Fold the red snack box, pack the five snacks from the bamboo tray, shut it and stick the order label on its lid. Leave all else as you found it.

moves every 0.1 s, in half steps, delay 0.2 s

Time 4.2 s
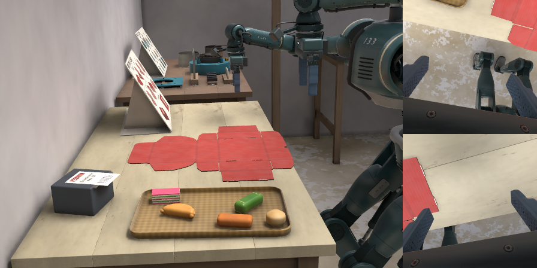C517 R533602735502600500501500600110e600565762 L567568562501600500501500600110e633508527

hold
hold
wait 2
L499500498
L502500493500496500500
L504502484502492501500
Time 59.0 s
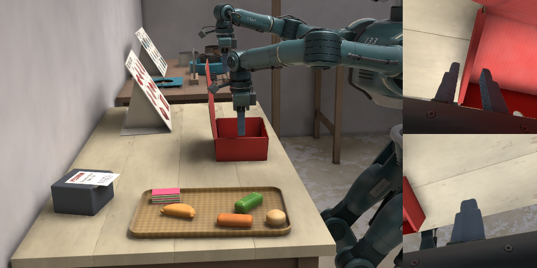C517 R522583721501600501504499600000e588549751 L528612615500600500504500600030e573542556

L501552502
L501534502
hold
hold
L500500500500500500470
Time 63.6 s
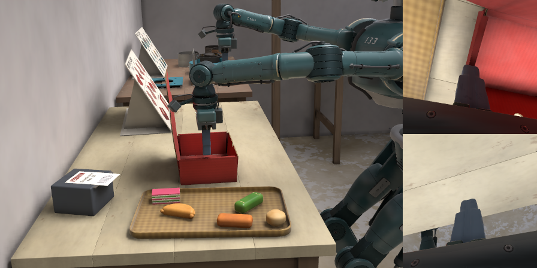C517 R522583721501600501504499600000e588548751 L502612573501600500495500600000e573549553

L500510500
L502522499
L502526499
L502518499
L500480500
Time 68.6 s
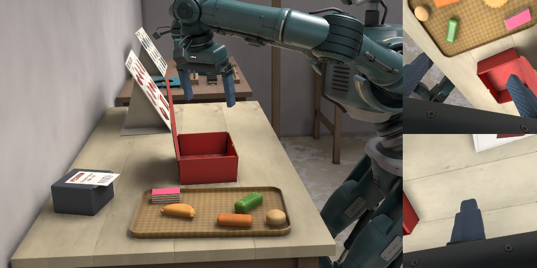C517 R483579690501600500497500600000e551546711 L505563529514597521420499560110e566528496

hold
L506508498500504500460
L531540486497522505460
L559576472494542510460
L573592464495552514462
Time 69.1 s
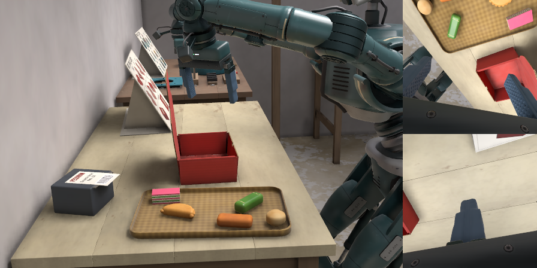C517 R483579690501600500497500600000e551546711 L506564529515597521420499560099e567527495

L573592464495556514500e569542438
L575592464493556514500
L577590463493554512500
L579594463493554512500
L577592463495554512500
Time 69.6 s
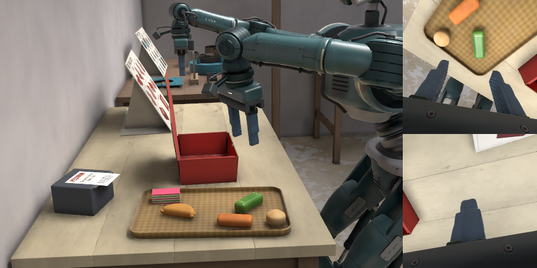C517 R482579690501600500497500600000e551547711 L526588520510599509458496591057e583538479

L577592463495554512500
L572586467495550512500
L544554480496532507500
hold
L500502500
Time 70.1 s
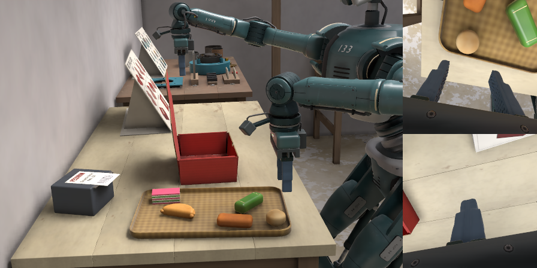C517 R483579690501600500497500600000e551547711 L546612510501600501504499600057e606554470

hold
L500500500500500500500
L500498500
L489514499
L468542496
L461564494
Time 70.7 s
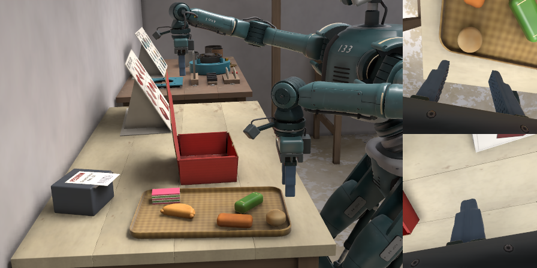C517 R483579690501600500497500600000e551547711 L546613510500600501506499600057e609555469

L470570496
L485564498e475498507
L496554501
L499534502
L501516502
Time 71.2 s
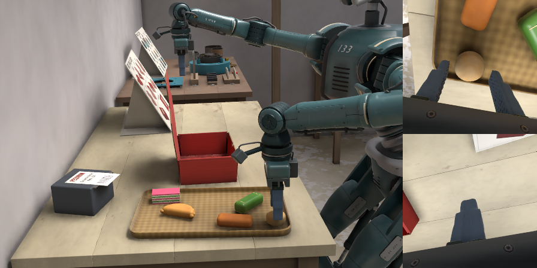C517 R483579690501600500497500600000e551547711 L539627509501600501506499600057e601554471

hold
hold
L500500500500500500497
L500500500500500500496
hold
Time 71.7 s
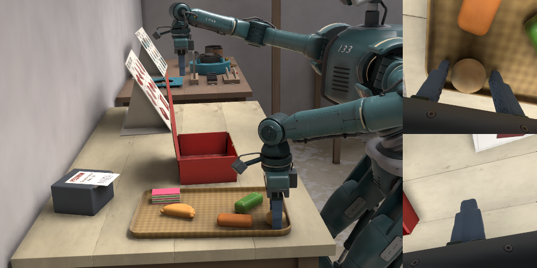C517 R483579690501600500497500600000e551547711 L539632509501600501506499600057e600555471

L500500500500500500497
hold
L500500500500500500497
hold
L502500499500500500497
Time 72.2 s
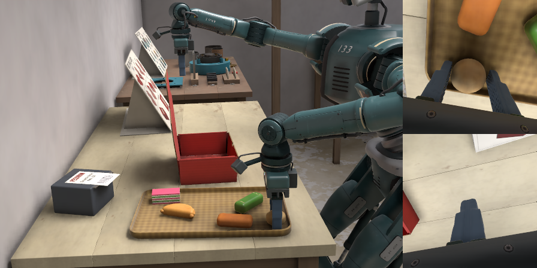C517 R482579690501600500497500600000e551547711 L539632509500600501506499600050e600555471

hold
L500500500500500500497
hold
hold
L500498500
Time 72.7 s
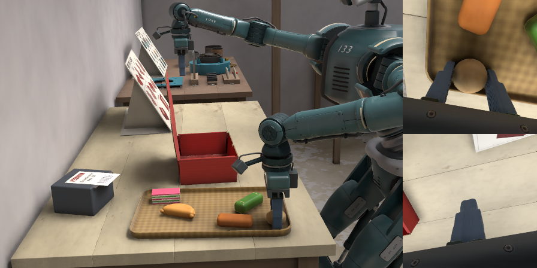C517 R483579690501600500497500600000e551547711 L539632509500600501506499600043e600555471

L500496500
L500482500
L500462500
L499446502
L501440502
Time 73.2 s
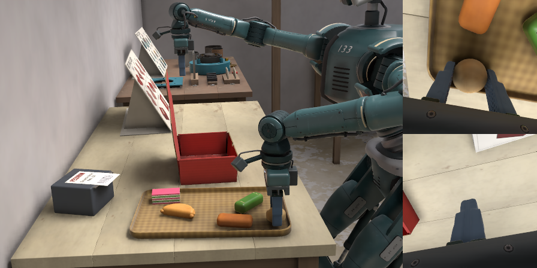C517 R482579690501600500497500600000e551547711 L539629509500600501506499600042e600555471

L502452499
L502476499
hold
hold
L500500500
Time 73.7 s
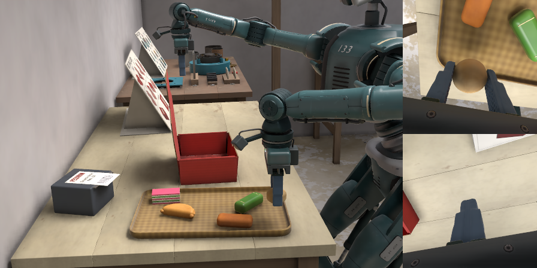C517 R482579690501600500497500600000e551547711 L540618509500600501506499600042e603553470

hold
hold
L499500502
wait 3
L488486547500498500500
L474472592
L469466611500496500500e406456535
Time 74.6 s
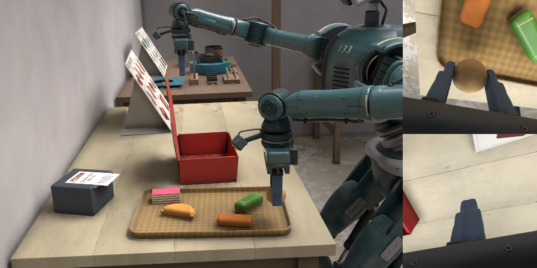C517 R482579690501600500497500600000e551547711 L539619510500600501506499600042e602553470

L469468611
L467472612500496500500
L466478613500496500500
L466482614e411472569
L467486616502496499500e414472581
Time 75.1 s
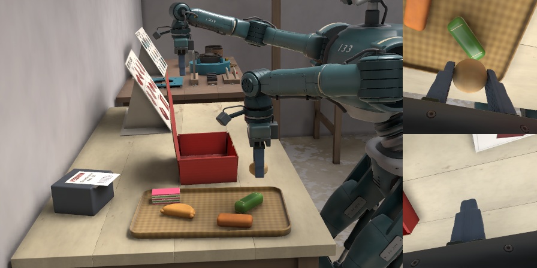C517 R483579690501600500497500600000e551546711 L532611534501600500503500600042e579544480

L467488616502496499500e420474589
L463490619501496502500
L465492619501496502500
L468494620
L467496616502498499500
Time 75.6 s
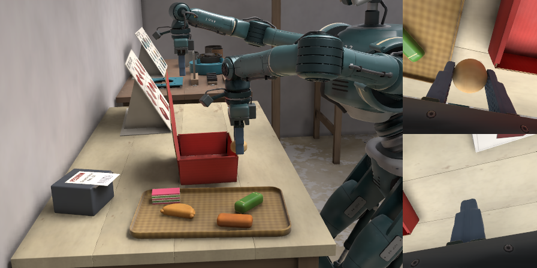C517 R482579690501600500497500600000e551546711 L522607567501600500499500600042e556537502

L466498613502496499500
L464498613501496502500e467502612
L465496609501496502500
L476496573
hold
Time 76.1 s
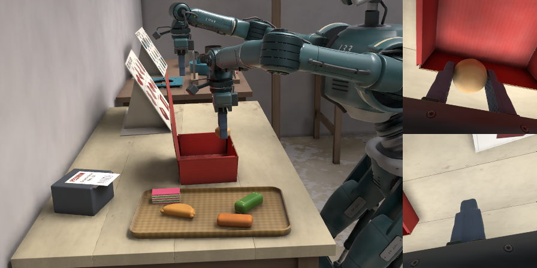C517 R482579690501600500497500600000e551546711 L513606598501600500496500600042e543538531

hold
hold
hold
hold
L502530499
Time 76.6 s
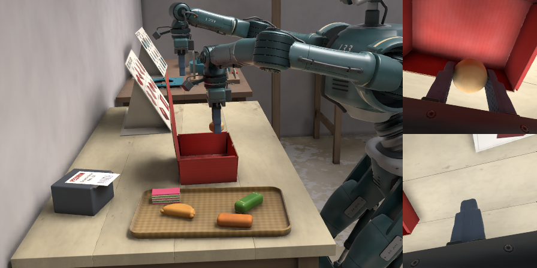C517 R483579690501600500497500600000e551546711 L510606607501600501495500600042e541539540

L504562499
L504578499
L499572498
L499568498
L500564500
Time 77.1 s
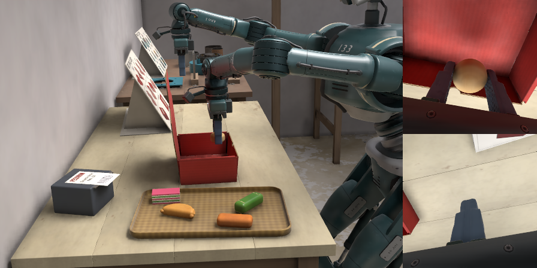C517 R482579690501600500497500600000e551546711 L510614607501600500495500600042e540544540

L500550500
L502534499500500500510
L500518500
hold
L500500500
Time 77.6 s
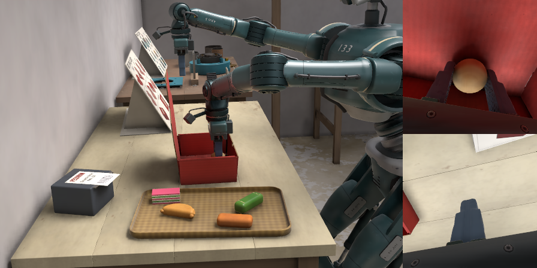C517 R482579690501600500497500600000e551546711 L510631607501600500495500600046e539552541

hold
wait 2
L501458502
L499418502e507448494
L500396500
L503402489500496500504
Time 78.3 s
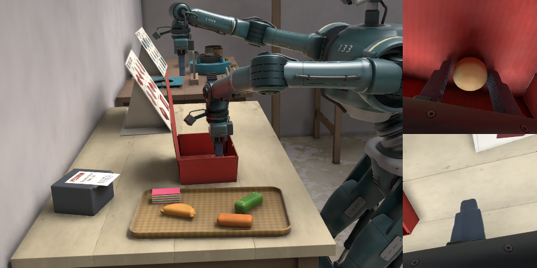C517 R482579690501600500497500600000e551546711 L510629607501600500495500600052e539551541

L510428458500488500500
L516460428500478500500
L522484403500470500500
L525496392500468500500
L527500383499466498500
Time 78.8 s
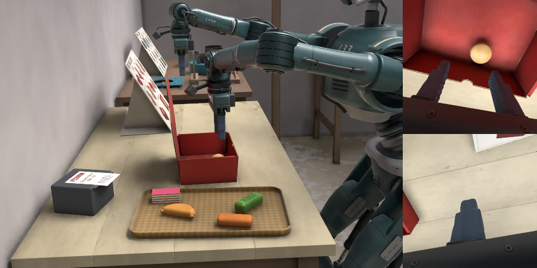C517 R483579690501600500497500600000e551546711 L512608599500600501486499599056e543538531

L526500379499464498500e552490397
L528504385499466498500e556492407
L529510389499466498500
L532514392499466498500
L534516392498464501500
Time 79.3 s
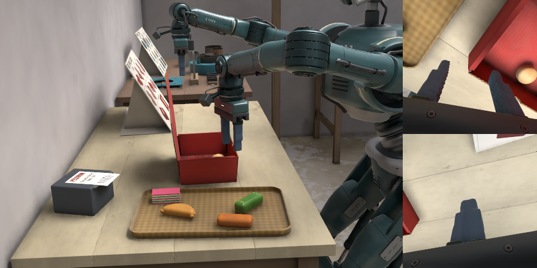C517 R482579690501600500497500600000e551546711 L519607570500600501457499590056e555536504

L534518392498464501500
L530520395499468498500e578520434
L520512433499480498500
hold
hold
